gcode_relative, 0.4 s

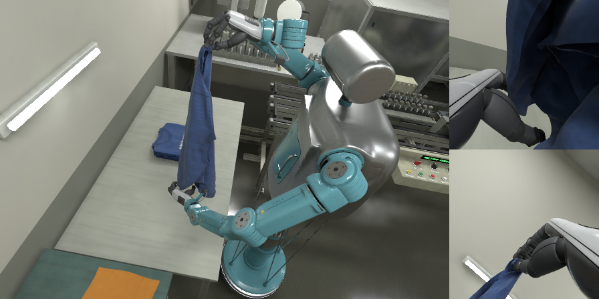R 441 40 927, 76 12 -64, 64 11 76, 0, tips 12 37 125, 22 48 125, 5 51 124. L 504 35 237, 2 -88 -48, -100 -2 0, 70, tips 15 -4 124, 21 -89 125, 4 -89 125. Base. Camera 342 680 1219, 1 -69 -73, -98 -15 13

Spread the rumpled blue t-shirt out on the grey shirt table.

T2 G91 G1 X0.0 Y0.0 Z0.0 A0.0 B0.0 C0.0 S70.1
